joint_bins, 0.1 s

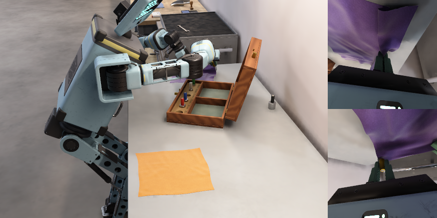R joints 122 -2 -91 66 73 -46 15, 647 176 62, 45 55 -70, -84 54 -12, 14. L joints 86 58 -48 123 63 -82 32, 531 248 26, 47 -21 -85, 40 92 0, 2. Torso joints 331. Base. Camera -9 -1659 794, 17 87 -47, 98 -21 -4

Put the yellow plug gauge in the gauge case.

128 128 128 127 129 128 126 0 128 129 128 129 128 128 128 3 128 128 128 128
